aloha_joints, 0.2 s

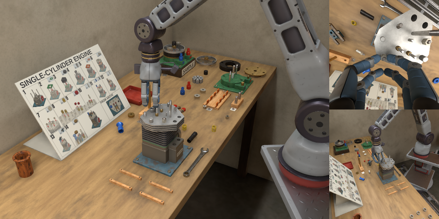R joints 30 25 105 6 52 -117, 746 -241 186, 1 9 -100, 11 99 9, 12, tips 19 -15 144, 18 13 145, -18 7 144, -18 -9 144. Torso joints 399. Base. Camera 752 756 761, -4 -85 -52, -100 5 0
[0.521, 0.430, 1.837, 0.102, 0.909, -2.045, 0.10, 0.019, -0.015, 0.144, 0.018, 0.013, 0.145, -0.018, 0.007, 0.144, -0.018, -0.009, 0.144, 0.399, 0.000, 0.000, 0.000]

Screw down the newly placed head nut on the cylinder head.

[0.527, 0.426, 1.844, 0.106, 0.899, -1.958, 0.00, 0.019, 0.008, 0.133, 0.018, -0.021, 0.124, -0.018, -0.024, 0.123, -0.018, 0.024, 0.123, 0.399, 0.000, 0.000, 0.000]
